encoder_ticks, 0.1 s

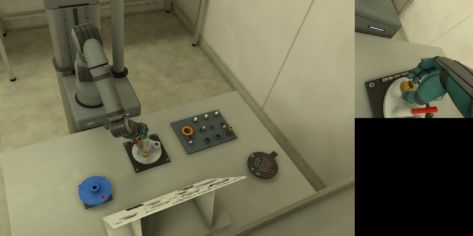R joints 13 20 16 116 32 66 -137, 357 108 62, 2 4 -100, -51 86 3, 26, tips 12 21 105, 21 59 105, 6 59 106. Torso joints 540. Base. Camera 1074 -185 1085, -56 36 -75, 42 90 12
2191,2278,2235,3371,2414,2798,491,26,12,21,105,21,59,105,6,59,106,540,0,0,2048

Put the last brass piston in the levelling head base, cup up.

2191,2266,2236,3370,2415,2808,498,26,12,20,105,20,59,105,6,59,106,540,0,0,2048
